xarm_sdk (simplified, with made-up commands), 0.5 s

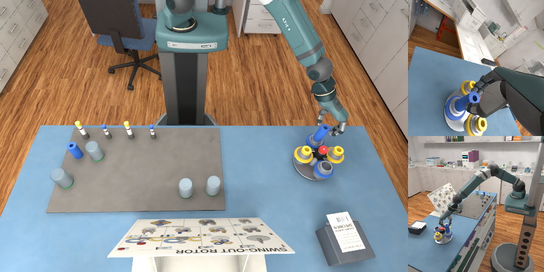R 528 534 173, 1 1 -100, 68 73 1, 27, tips 15 26 124, 21 66 125, 4 68 125. Base. Camera 1039 51 862, -56 5 -83, 2 100 4
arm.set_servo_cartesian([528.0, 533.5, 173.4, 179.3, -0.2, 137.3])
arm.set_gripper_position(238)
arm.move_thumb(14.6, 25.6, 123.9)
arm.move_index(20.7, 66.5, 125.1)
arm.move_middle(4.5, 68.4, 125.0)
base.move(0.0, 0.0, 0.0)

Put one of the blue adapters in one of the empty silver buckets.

arm.set_servo_cartesian([528.0, 533.8, 151.5, 179.2, -0.2, 137.3])
arm.set_gripper_position(103)
arm.move_thumb(16.4, 34.7, 122.8)
arm.move_index(21.0, 60.2, 123.1)
arm.move_middle(4.2, 65.3, 123.3)
